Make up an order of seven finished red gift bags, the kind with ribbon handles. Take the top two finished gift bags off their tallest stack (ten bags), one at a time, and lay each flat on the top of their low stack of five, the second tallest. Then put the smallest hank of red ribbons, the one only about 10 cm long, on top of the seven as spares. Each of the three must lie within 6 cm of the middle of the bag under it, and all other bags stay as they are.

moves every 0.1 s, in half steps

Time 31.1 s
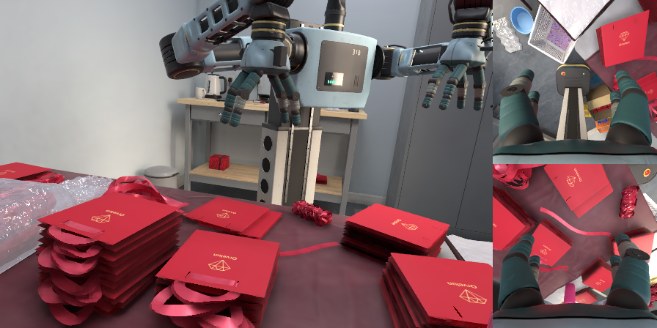C514 R509517403500600500587500549112t519434631i519566631m481566631r481434631e461489456 L615506434500600500413500451112t519566631i519434631m481434631r481566631e656473494

R500498504 L502498504
Rt500498499i500503499m500503499r500497499
Rt500490495i500511495m500511495r500489495
Rt500480489i500520489m500520489r500480489
Rt500476484i500524484m500524484r500476484
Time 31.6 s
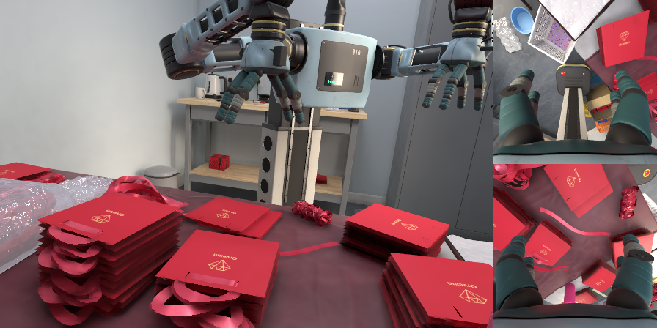C514 R509517403500600500587500549112t519420624i519579625m481579625r481421625e461489457 L615506434500600500413500451112t519566631i519434631m481434631r481566631e656473494

Rt500481486i500520485m500520485r500480485
Ri500512490m500512490r500488490
hold
hold
hold
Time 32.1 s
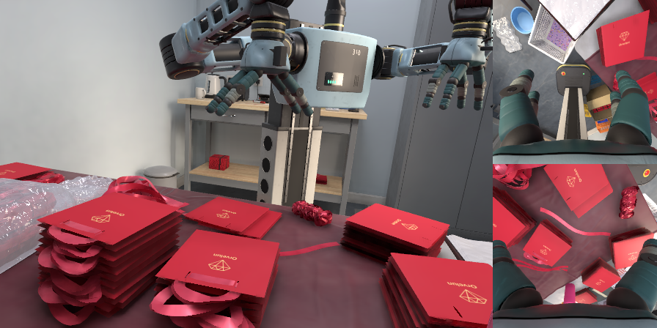C514 R509517403500600500587500549112t519406613i519594613m481594613r481406613e461489457 L615506434500600500413500451112t519566631i519434631m481434631r481566631e656473494

R501500502
R501504497500504500500
R502514490502508499500e502488495
R501524482505514498500e501476493
R497536473505522498500e504472489
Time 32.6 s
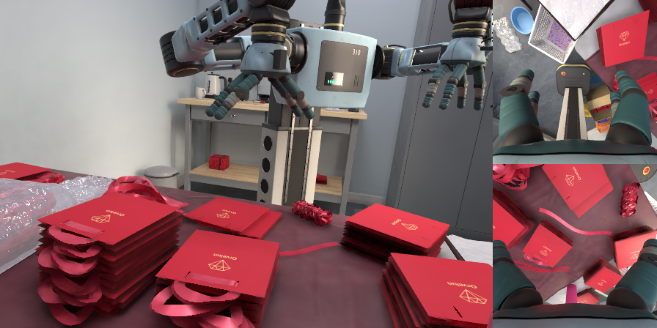C514 R509519401501600502589499546112t519406613i519594613m481594613r481406613e461487456 L615506434500600500413500451112t519566631i519434631m481434631r481566631e656473495

R485544465507532497500e502464490
R464552459506542499500e496460495
R441556456503552501500
R415558457501560502500e491454510
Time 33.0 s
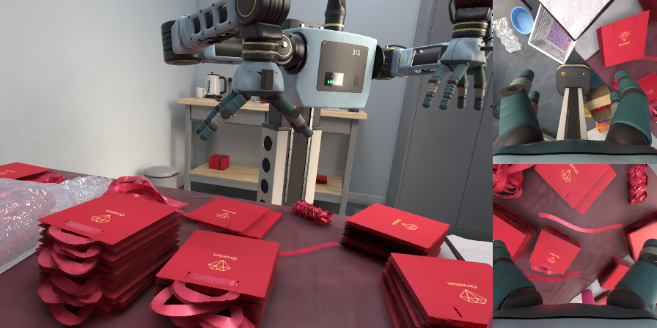C514 R505527395502600506596497526112t519406613i519594613m481594613r481406613e461481455 L615506434500600500413500451112t519566631i519434631m481434631r481566631e656473495

R393556460497564503500e488454516
R374550466493566505500e487462519
R367542476492562506500e485472524
R372536487492556506500e485478526
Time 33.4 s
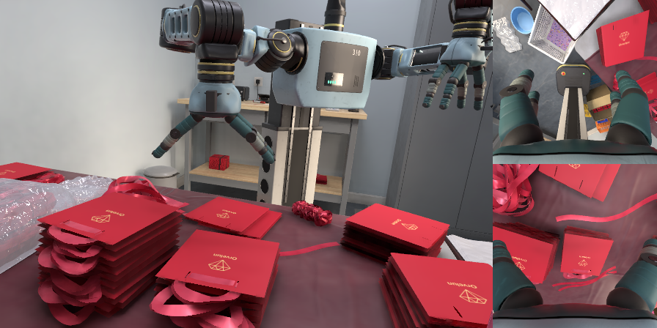C514 R486536388502600504600498491112t519406613i519594613m481594613r481406613e459474458 L615506434500600500413500451112t519566631i519434631m481434631r481566631e656473495

R391528496492548506500e486488524
R419518501493534505500e491492515
R452508501495520504500
R477502503 L501500502
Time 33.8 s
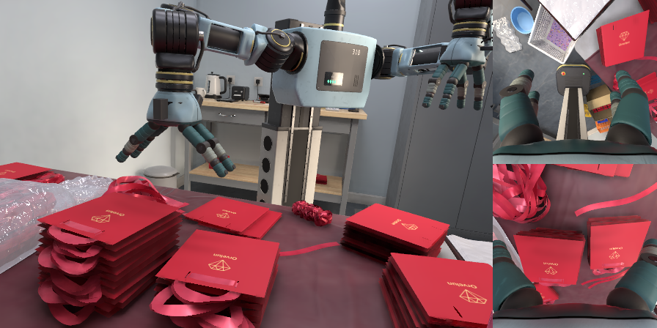C514 R471540387501600500595500469112t519406613i519594613m481594613r481406613e457472462 L615506434500600500413500451112t519566631i519434631m481434631r481566631e656473495

hold
hold
R501498502500500500500
hold
Rt500506504i500495504m500495504r500505504
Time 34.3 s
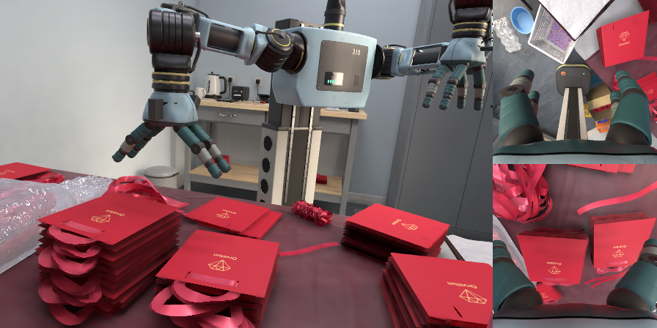C514 R470540387500600500595500468112t519406613i519594613m481594613r481406613e457472462 L615506434500600500413500451112t519566631i519434631m481434631r481566631e656473494

R496500502t500504504i500493506m500493506r500507506
R491504500500502500500t500504503i500495504m500495504r500505504
R484510494t500506505i500491507m500491507r500509507
R477514488500504500500t500500499i500501499m500501499r500499499
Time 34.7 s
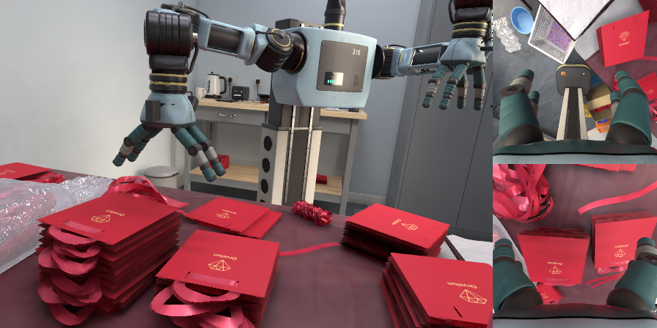C514 R469541387500600500595500468112t519411617i519589618m481589618r481411617e458472461 L615506434500600500413500451112t519566631i519434631m481434631r481566631e656473494

R468520481500504500500t500503502i500493505m500493505r500507505
R463522477498506501500t500498498i500503498m500503498r500497498
R460526474498506501500i500502498m500502498r500498498
R458528475498508501500
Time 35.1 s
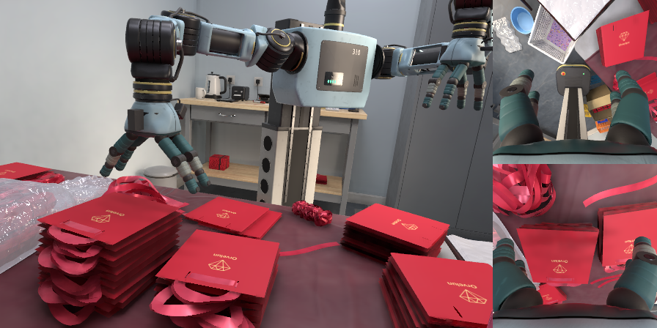C514 R463545382501600500594500465112t519412618i519587619m481587619r481413619e459477458 L615506434500600500413500451112t519566631i519434631m481434631r481566631e656473494

R456530476498508501500
R457528477499508503500
R461524480
R467520484499504503500
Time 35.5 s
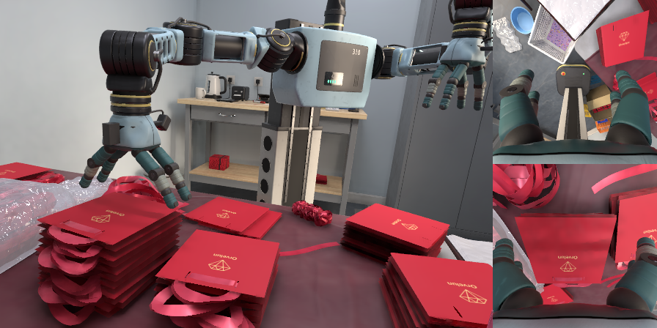C514 R457549379501600500592499461112t519412617i519588617m481588617r481412617e462483454 L615506434500600500413500451112t519566631i519434631m481434631r481566631e656473494

R475514489
R484508494500504500500
hold
hold
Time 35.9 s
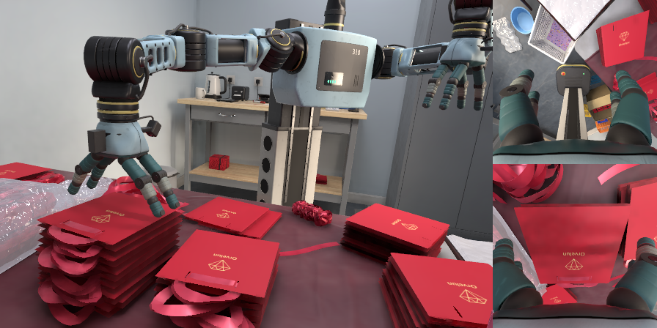C514 R453552376501600500591500459112t519412617i519589617m481589617r481411617e465486451 L615506434500600500413500451112t519566631i519434631m481434631r481566631e656473495

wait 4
R500496504
R501496506
hold
hold
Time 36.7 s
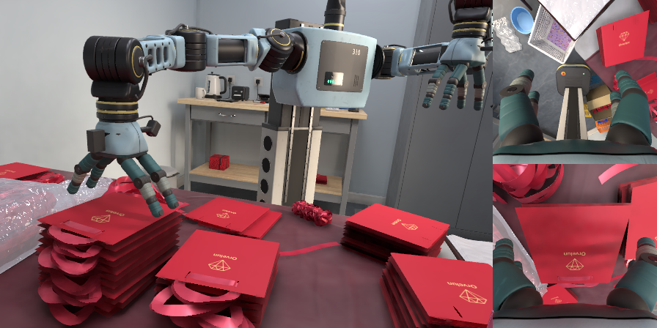C514 R452552376500600500591500459112t519412617i519589617m481589617r481411617e464486452 L615506434500600500413500451112t519566631i519434631m481434631r481566631e656473494

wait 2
R502498504
R502502504
R502506504
R502510504498498501500
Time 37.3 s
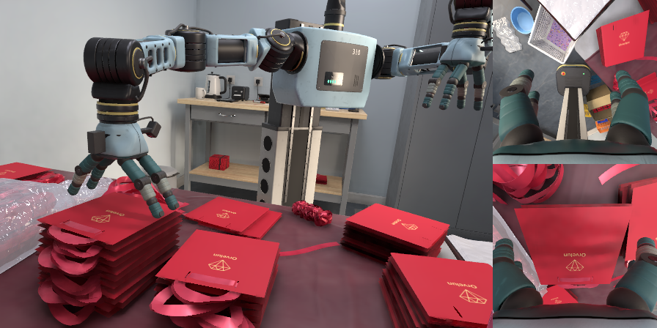C514 R452553377500600500591500459112t519412617i519589617m481589617r481411617e464486452 L615506434500600500413500451112t519566631i519434631m481434631r481566631e656473494

R502512504
R500512504
R500512504
R500512504
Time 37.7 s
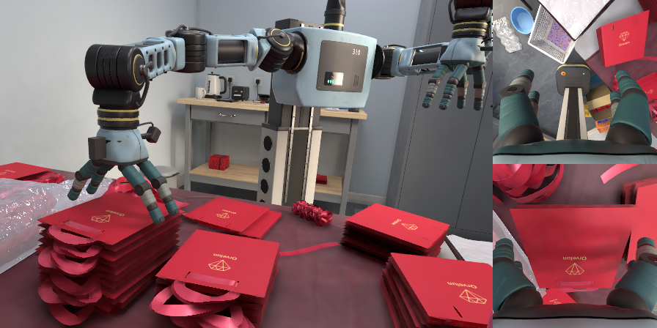C514 R452555377500600500592500460112t519412617i519589617m481589617r481411617e464486452 L615506434500600500413500451112t519566631i519434631m481434631r481566631e656473494

R502512504
R502510504
R502506504
hold
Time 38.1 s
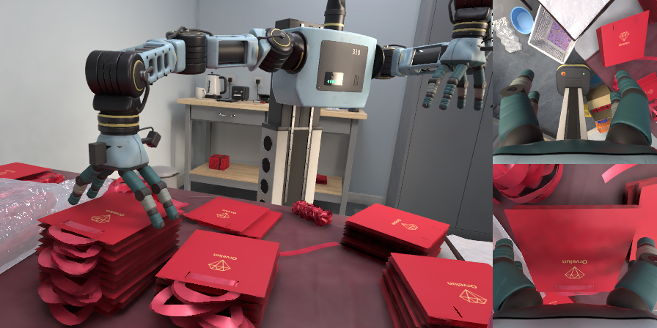C514 R452557377500600500592500460112t519412617i519589617m481589617r481411617e465487452 L615506434500600500413500451112t519566631i519434631m481434631r481566631e656473494

hold
hold
R502498504t500506503i500494503m500494503r500506503
hold
Rt500506503i500494503m500494503r500506503
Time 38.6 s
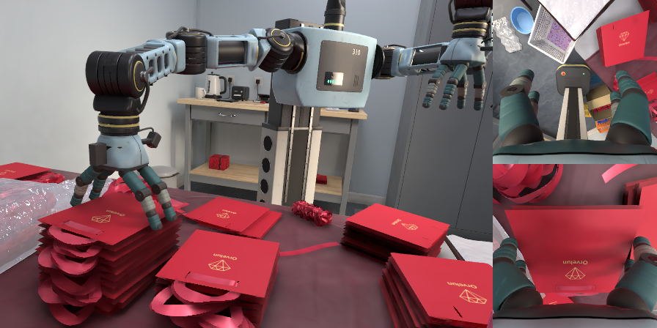C514 R453557377500600500592500460112t519417621i519583620m481583620r481417620e465487451 L615506434500600500413500451112t519566631i519434631m481434631r481566631e656473494

Rt500505503i500495503m500495503r500505503
Rt500502502i500497502m500497502r500503502
Rt500505503i500493504m500493504r500507504
Rt500506503i500491505m500491505r500508505
hold
hold
Rr500506503
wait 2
R502496504
R502494504m500495503
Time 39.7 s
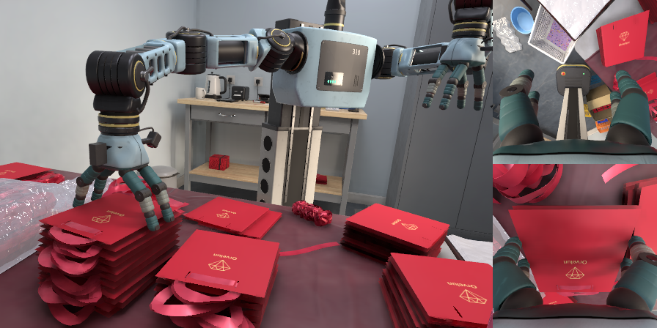C514 R453557377500600500592500460112t519421623i519579623m481579623r481421623e465487452 L615506434500600500413500451112t519566631i519434631m481434631r481566631e656473494

R502488504
R502482504
R502476504t500503502
R500474504
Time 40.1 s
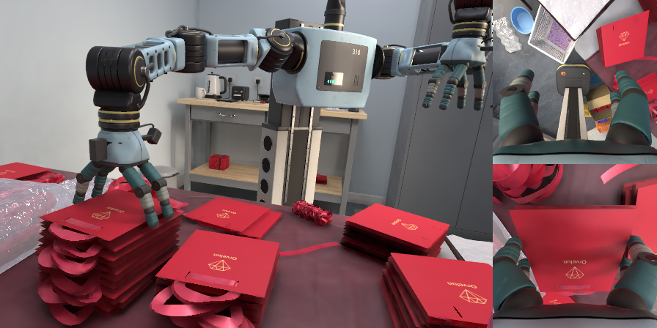C514 R453555377500600500592500460112t519422623i519578623m481578624r481422623e464486452 L615506434500600500413500451112t519566631i519434631m481434631r481566631e656473494

R500472504
R500474504
R502480504
R502484504i500497502
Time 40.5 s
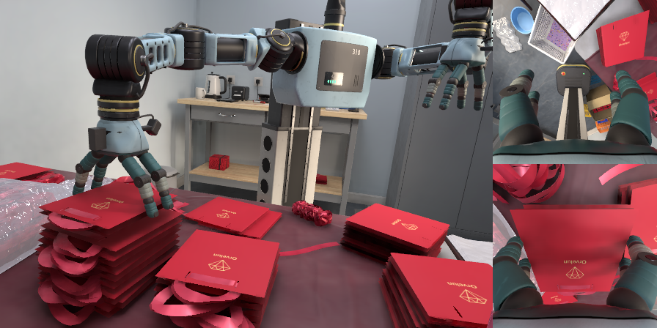C514 R452551377500600500592500460112t519423624i519577624m481577624r481423624e464485452 L615506434500600500413500451112t519566631i519434631m481434631r481566631e656473494

Rm500498501
hold
Rt500501501i500498501m500499501r500502501
Rt500501500i500499500r500501501
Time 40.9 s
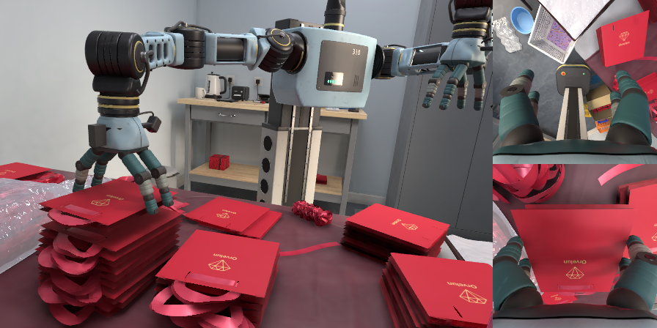C514 R453550377500600500592500460112t519423624i519577624m481577624r481423624e463484453 L615506434500600500413500451112t519566631i519434631m481434631r481566631e656473494

R502498504t500500499i500500499m500500499
Rt500499500i500501500m500501499r500499500
R503498503t500500501i500500501
R507498501t500504502i500493503m500494503r500506502
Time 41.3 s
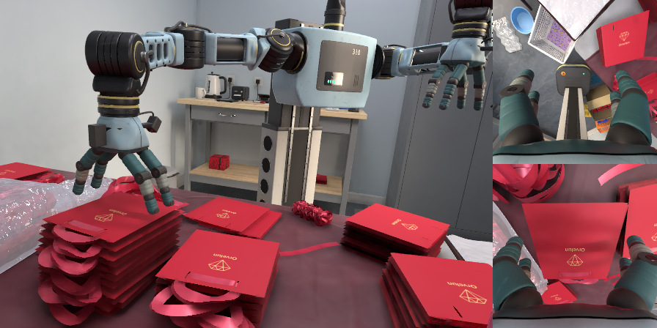C514 R453550377500600500592500460112t519422624i519578624m481578623r481422624e463484453 L615506434500600500413500451112t519566631i519434631m481434631r481566631e656473494

R515498500500498500500t500499500i500501500m500501500r500499500
R525496498t500498499i500502499
R523496498500496500500
R516498502500498500500r500499499
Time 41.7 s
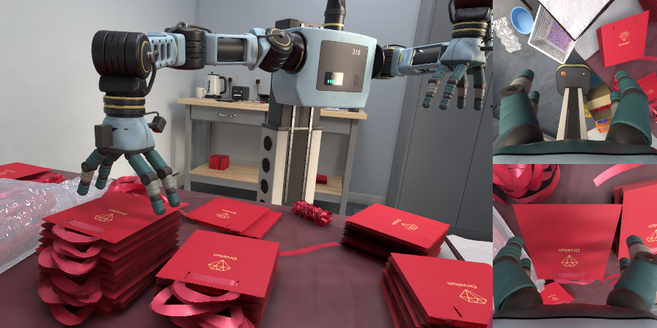C514 R456550376500600500592500461112t519422624i519578624m481578624r481422624e464485452 L615506434500600500413500451112t519566631i519434631m481434631r481566631e656473494

R506498504
hold
Rt500498499i500502499m500502499r500498499
Rt500490493i500510493m500510493r500489493
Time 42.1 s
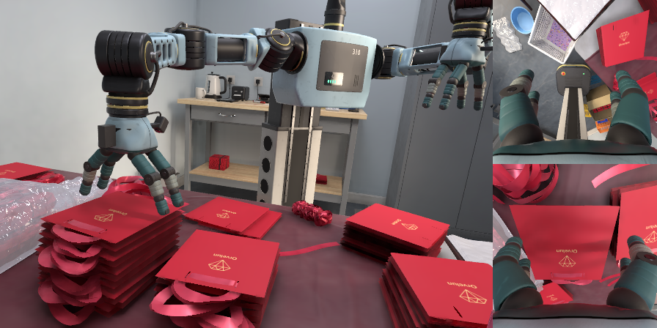C514 R456550376500600500592500461112t519420623i519579623m481579623r481421623e464485452 L615506434500600500413500451112t519566631i519434631m481434631r481566631e656473494

R500500504t500490494
R496502506i500508495m500508495r500492495
R492502508
R491504509500502500500
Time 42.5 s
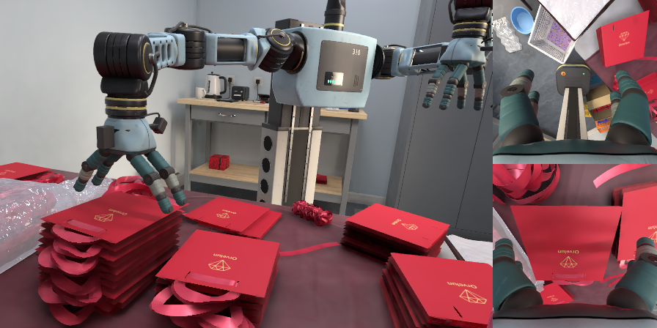C514 R455551376500600500592500461112t519411617i519589617m481588617r481411617e464485452 L615506434500600500413500451112t519566631i519434631m481434631r481566631e656473494

R491504509
R492504508
R493504505
R495506504
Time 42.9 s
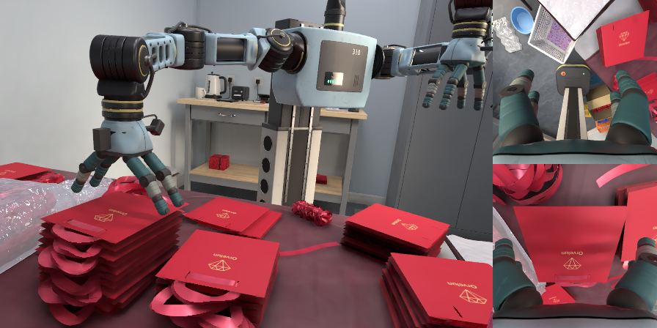C514 R454551377500600500592500460112t519411617i519589617m481589617r481411617e463485453 L615506434500600500413500451112t519566631i519434631m481434631r481566631e656473494

R498512505
R500518504
R502522504
R502520504
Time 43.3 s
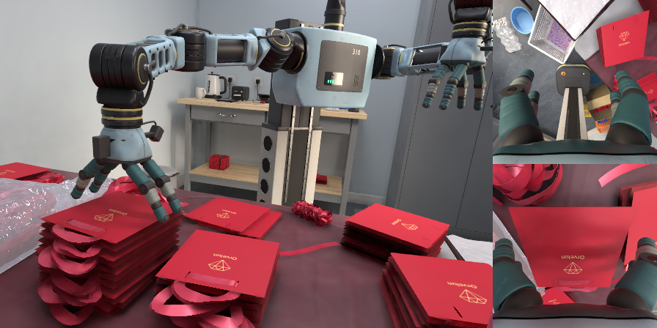C514 R454554377500600500592500460112t519411617i519589617m481589617r481411617e464485452 L615506434500600500413500451112t519566631i519434631m481434631r481566631e656473494

R502518504
R500514504
R502510504
hold
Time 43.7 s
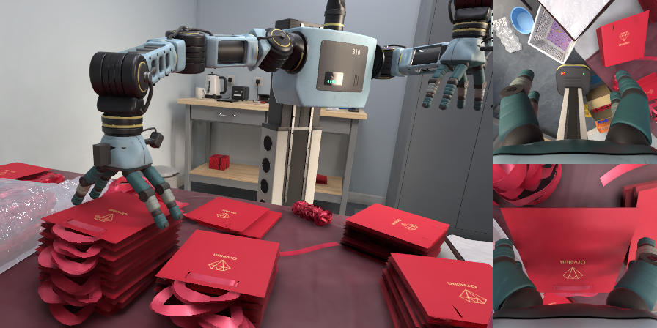C514 R454557377500600500592500460112t519411617i519589617m481589617r481411617e464486452 L615506434500600500413500451112t519566631i519434631m481434631r481566631e656473494

hold
hold
Rt500501500i500498501m500498501r500502501
Rt500504502i500495503m500495503r500505503
Rt500505502m500495503r500505503
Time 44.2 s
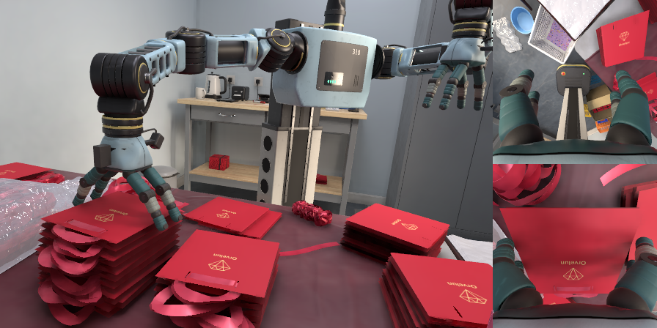C514 R454558377500600500592500460112t519414619i519586619m481586619r481414619e464487452 L615506434500600500413500451112t519566631i519434631m481434631r481566631e656473494

Rt500506503i500495503m500495503r500506503
Rt500505503i500495503m500495503r500505503
Rt500499500i500501500m500501500r500501500
Rt500503502i500496502m500496502r500503502
Rt500504503i500495503m500496503r500504503
Rm500495503r500504503
Rt500503502i500497502r500504503
Ri500497502
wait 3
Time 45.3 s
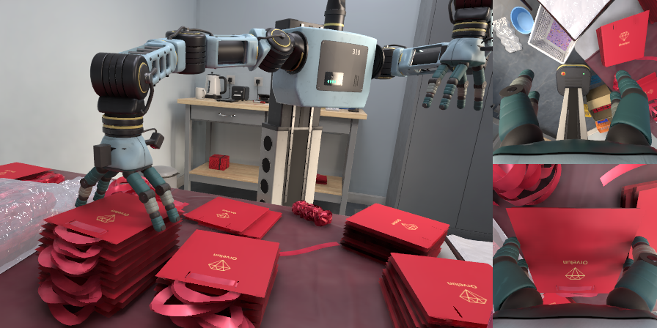C514 R454558377500600500592500460112t519419622i519583621m481582621r481419622e464487452 L615506434500600500413500451112t519566631i519434631m481434631r481566631e656473494

hold
R499494503i500497502
R499490503
R500486504
R500482504
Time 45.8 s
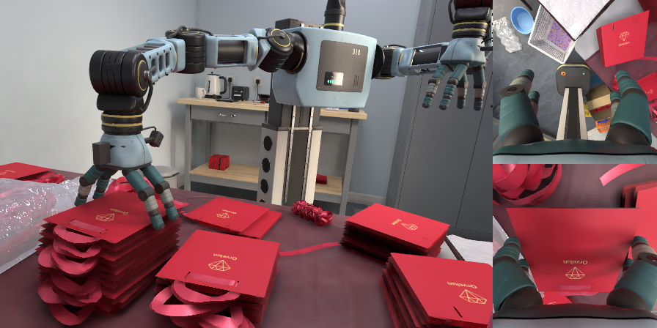C514 R454556377500600500592500460112t519420622i519582621m481582622r481419622e464486452 L615506434500600500413500451112t519566631i519434631m481434631r481566631e656473494

R500480504r500502501
R501480502
R501480502t500506503i500494503m500494503r500506503
R501484502t500506503i500493503m500494503r500506503
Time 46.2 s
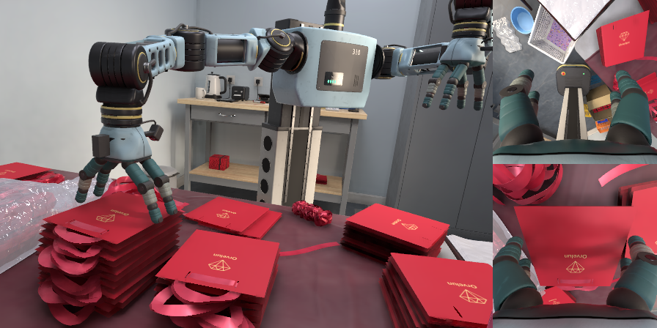C514 R454554377500600500592500460112t519424625i519578624m481578624r481423624e464485452 L615506434500600500413500451112t519566631i519434631m481434631r481566631e656473494

R502488504t500505504i500494504m500494504r500505504
Rr500504503
Rt500503502i500498502m500497502r500504502
Rt500507504i500496503m500496503r500506504
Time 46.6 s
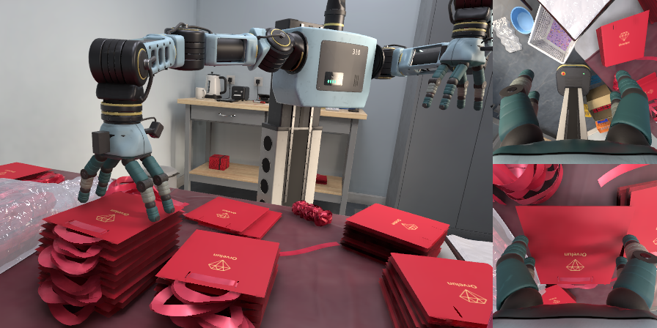C514 R454553377500600500592500460112t519428628i519574627m481573627r481428628e464485453 L615506434500600500413500451112t519566631i519434631m481434631r481566631e656473494

Rt500507504i500495503m500495503r500505503
Rt500506503i500495503r500504503
Rt500507501i500494503m500495503r500506502
Rt500488491i500509494m500509494r500490493
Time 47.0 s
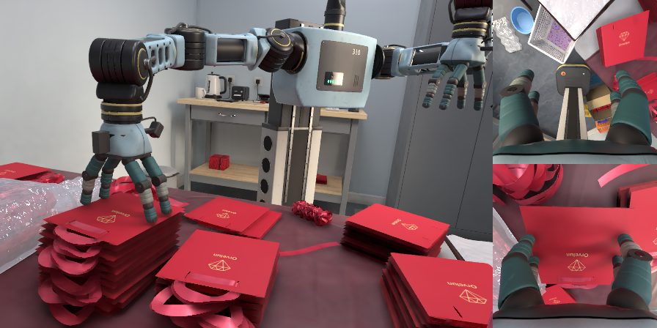C514 R454553377500600500592500460112t519435631i519568630m481569630r481433631e464485453 L615506434500600500413500451112t519566631i519434631m481434631r481566631e656473494

Rt500473483i500519488m500519488r500479487
Rt500475485r500479487
Rt500489493
R502500504t500499499r500495496
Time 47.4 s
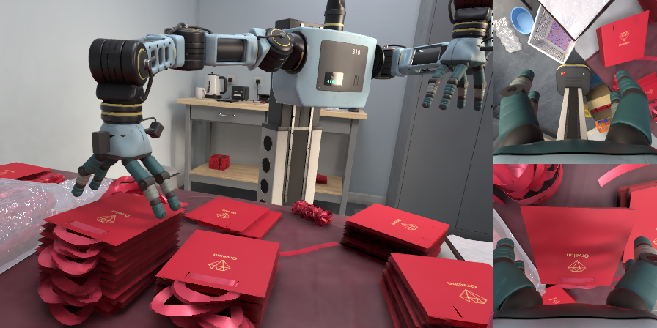C514 R454553377500600500592500460112t519413618i519586619m481586619r481413618e464485452 L615506434500600500413500451112t519566631i519434631m481434631r481566631e656473494

R502502504
R502504504
R502506504t500499499
R502510504
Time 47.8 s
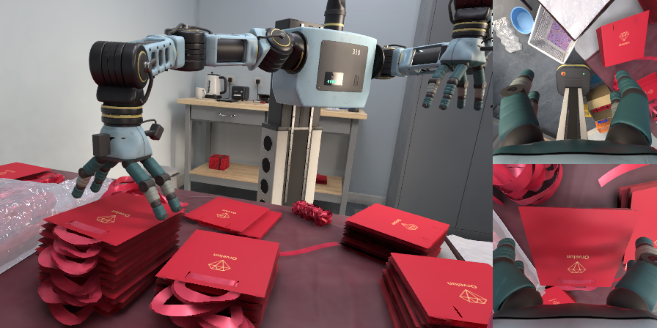C514 R454554377500600500592500460112t519414619i519587618m481587618r481413618e464485452 L615506434500600500413500451112t519566631i519434631m481434631r481566631e656473494

R502512504
R502514504
R500512504
R500510504t500498499
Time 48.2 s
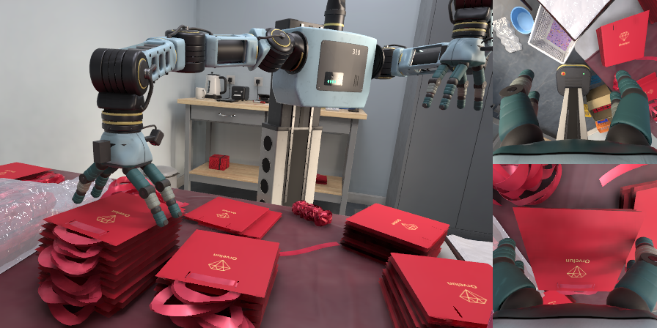C514 R454556377500600500592500460112t519414619i519587618m481587618r481413618e464486452 L615506434500600500413500451112t519566631i519434631m481434631r481566631e656473494

R500506504
R502504504
hold
hold
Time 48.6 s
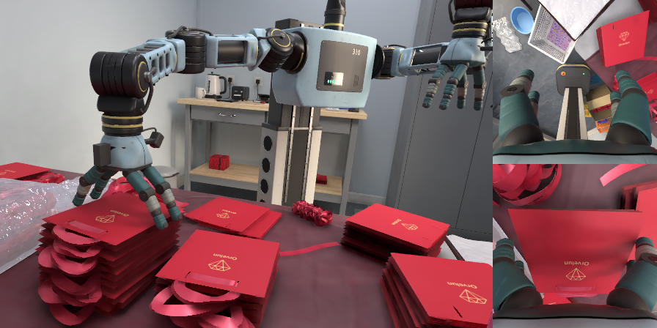C514 R454557377500600500592500460112t519412618i519587618m481587618r481413618e464486452 L615506434500600500413500451112t519566631i519434631m481434631r481566631e656473494

hold
Rt500505503i500495503m500495503r500505503
Ri500494503m500494503r500506503
Rt500505502
Rt500504502i500501500m500495503r500500499
Rt500499500i500499501m500499501r500501501
Rt500502502i500492505m500494504r500506504
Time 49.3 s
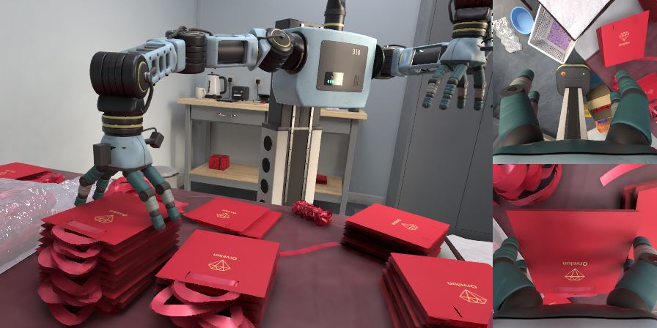C514 R454557377500600500592500460112t519417621i519584620m481583621r481417620e464486452 L615506434500600500413500451112t519566631i519434631m481434631r481566631e656473494

Rt500506503i500487507m500488506r500512506
Rt500509505i500485508m500485508r500515508
Rt500507504
Ri500487506r500514507
Rm500489505
Ri500489505
R500498504i500491504
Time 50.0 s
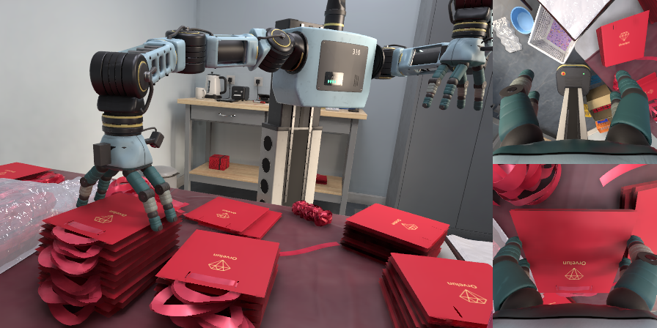C514 R454557377500600500592500460112t519421623i519577624m481577624r481421623e464486452 L615506434500600500413500451112t519566631i519434631m481434631r481566631e656473494

hold
R500496504t500504502
R502496504i500492504
R502494504
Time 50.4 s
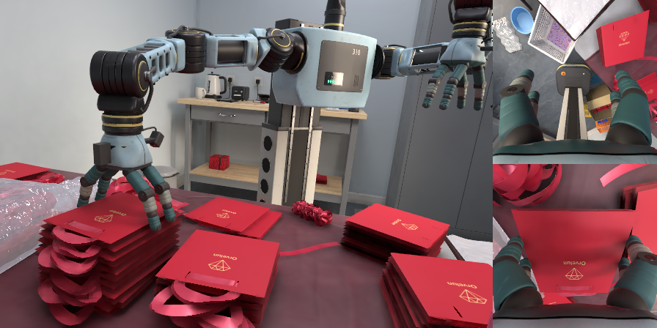C514 R454557377500600500592500460112t519423624i519576624m481575625r481423624e464486452 L615506434500600500413500451112t519566631i519434631m481434631r481566631e656473494

hold
R501494502
hold
hold
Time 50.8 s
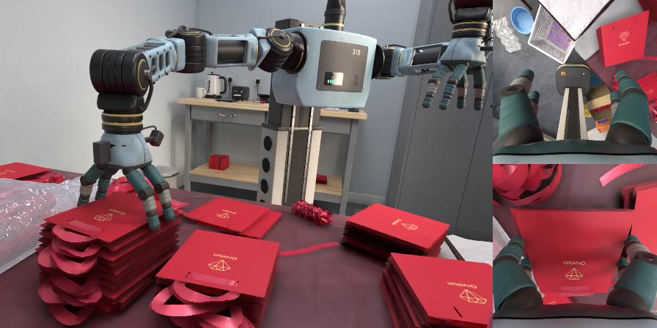C514 R454556377500600500592500460112t519424625i519574625m481574626r481425625e464486452 L615506434500600500413500451112t519566631i519434631m481434631r481566631e656473494

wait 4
R502496504
R502494504
R500492504
R499490503
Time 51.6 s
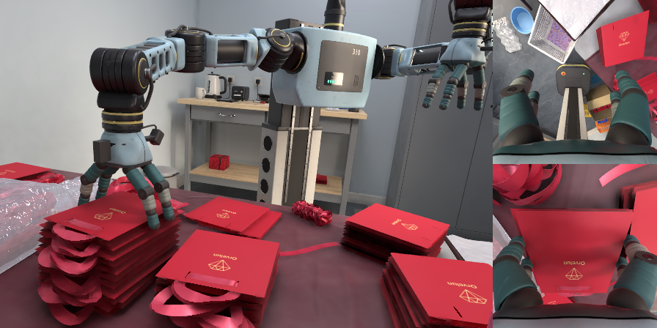C514 R454556377500600500592500460112t519425625i519573626m481572626r481426625e464486452 L615506434500600500413500451112t519566631i519434631m481434631r481566631e656473494

R499488503t500502501
R501486502
R501486502
R501488502r500508503
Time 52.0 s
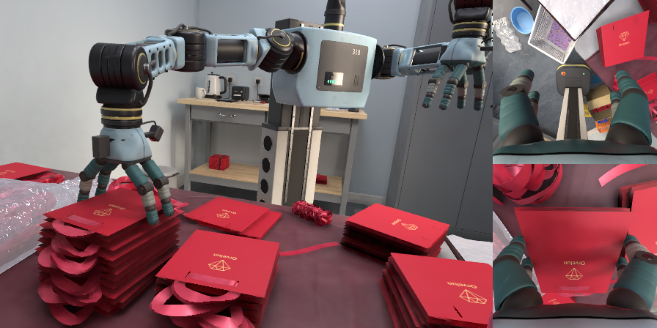C514 R454554377500600500592500460112t519426626i519573626m481572626r481426626e464486452 L615506434500600500413500451112t519566631i519434631m481434631r481566631e656473494

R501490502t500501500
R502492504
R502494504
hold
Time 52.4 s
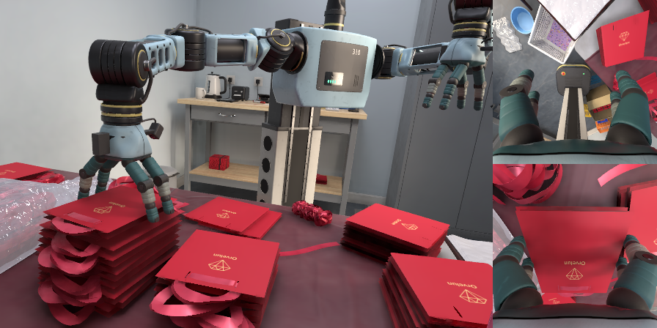C514 R454553377500600500592500460112t519426626i519573626m481572626r481427626e464485452 L615506434500600500413500451112t519566631i519434631m481434631r481566631e656473494

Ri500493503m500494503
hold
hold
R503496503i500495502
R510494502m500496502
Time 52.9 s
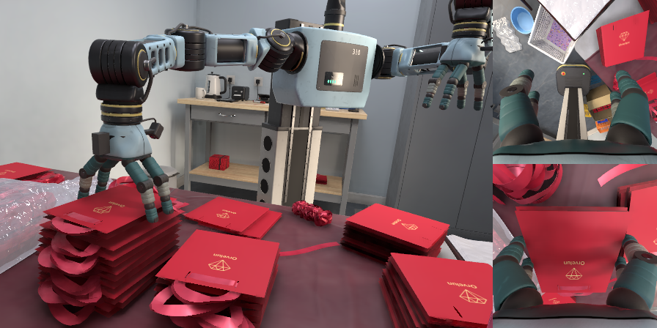C514 R454553377500600500592500460112t519426625i519571627m481571627r481427626e464485452 L615506434500600500413500451112t519566631i519434631m481434631r481566631e656473494

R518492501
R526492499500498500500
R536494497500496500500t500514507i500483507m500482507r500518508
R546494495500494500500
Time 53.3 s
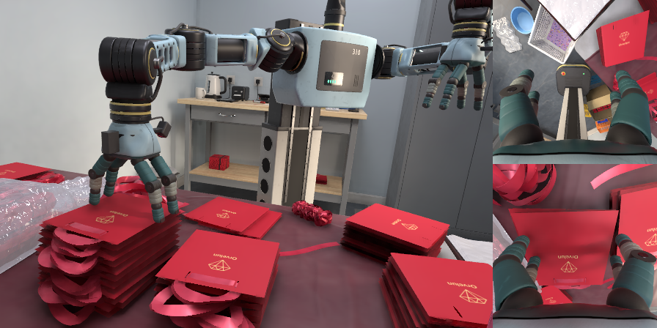C514 R457552376500600500592500461112t519429627i519565630m481565630r481435629e464485452 L615506434500600500413500451112t519566631i519434631m481434631r481566631e656473494

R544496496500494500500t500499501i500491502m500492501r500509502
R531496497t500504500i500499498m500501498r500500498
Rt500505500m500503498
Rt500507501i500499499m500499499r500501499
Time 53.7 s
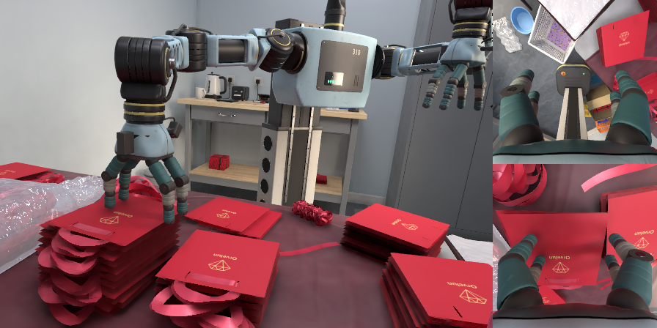C514 R463552375500600500593500463101t519440631i519556631m481557632r481443631e465486451 L615506434500600500413500451112t519566631i519434631m481434631r481566631e656473494

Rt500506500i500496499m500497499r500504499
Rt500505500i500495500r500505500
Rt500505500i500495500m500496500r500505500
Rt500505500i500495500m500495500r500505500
